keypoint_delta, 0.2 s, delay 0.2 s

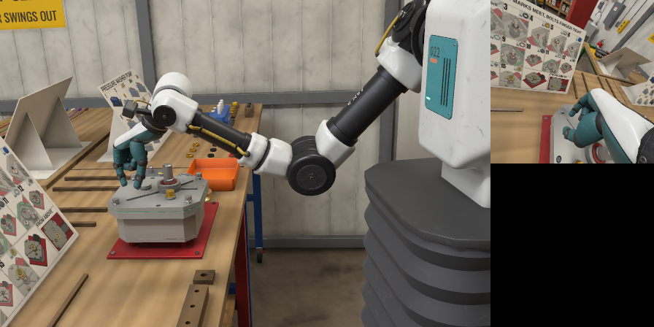R -266 389 1045, -8 99 -13, -84 0 54, 12, tips 15 28 124, 15 66 126, 7 43 74, -10 40 66, -21 39 60. Base. Camera 1442, -1 32 95, 100 4 0

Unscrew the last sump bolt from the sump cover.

R495509502437490483460489515t500500500i499500500m500500500r500500500l500500500 B500500500
